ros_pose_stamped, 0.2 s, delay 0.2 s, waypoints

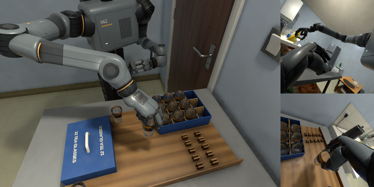R 635 -155 185, 0 0 -100, 91 41 0, 42, tips 16 18 124, 26 77 125, 6 75 124, -14 43 56. L 245 -11 148, -42 -89 -15, -76 44 -47, 15, tips 17 -31 123, 25 -63 124, 6 -63 124, -14 -63 121. Camera 916 -343 627, -64 37 -68, 54 84 -5
right_pose: {position: {x: 0.6352, y: -0.1551, z: 0.1845}, orientation: {x: 0.541, y: 0.841, z: 0.001, w: 0.000}}
right_gripper: {position: 0.0417}
right_thumb: {thumb_x: 0.0165, thumb_y: 0.0180, thumb_z: 0.1236}
right_index: {index_x: 0.0263, index_y: 0.0769, index_z: 0.1248}
right_middle: {middle_x: 0.0056, middle_y: 0.0755, middle_z: 0.1244}
right_ring: {ring_x: -0.0136, ring_y: 0.0431, ring_z: 0.0560}
left_pose: {position: {x: 0.2446, y: -0.0108, z: 0.1485}, orientation: {x: 0.236, y: -0.721, z: 0.472, w: 0.449}}
left_gripper: {position: 0.0152}
left_thumb: {thumb_x: 0.0166, thumb_y: -0.0312, thumb_z: 0.1234}
left_index: {index_x: 0.0249, index_y: -0.0627, index_z: 0.1244}
left_middle: {middle_x: 0.0056, middle_y: -0.0631, middle_z: 0.1243}
left_ring: {ring_x: -0.0140, ring_y: -0.0634, ring_z: 0.1212}

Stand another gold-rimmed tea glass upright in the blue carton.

right_pose: {position: {x: 0.6141, y: -0.0583, z: 0.1845}, orientation: {x: 0.541, y: 0.841, z: 0.002, w: -0.002}}
right_gripper: {position: 0.0268}
right_thumb: {thumb_x: 0.0177, thumb_y: 0.0332, thumb_z: 0.1213}
right_index: {index_x: 0.0254, index_y: 0.0673, index_z: 0.1234}
right_middle: {middle_x: 0.0056, middle_y: 0.0690, middle_z: 0.1230}
right_ring: {ring_x: -0.0134, ring_y: 0.0432, ring_z: 0.0560}
left_pose: {position: {x: 0.2447, y: -0.0104, z: 0.1483}, orientation: {x: 0.237, y: -0.720, z: 0.473, w: 0.448}}
left_gripper: {position: 0.0156}
left_thumb: {thumb_x: 0.0165, thumb_y: -0.0306, thumb_z: 0.1234}
left_index: {index_x: 0.0248, index_y: -0.0629, index_z: 0.1244}
left_middle: {middle_x: 0.0056, middle_y: -0.0632, middle_z: 0.1243}
left_ring: {ring_x: -0.0146, ring_y: -0.0633, ring_z: 0.1212}
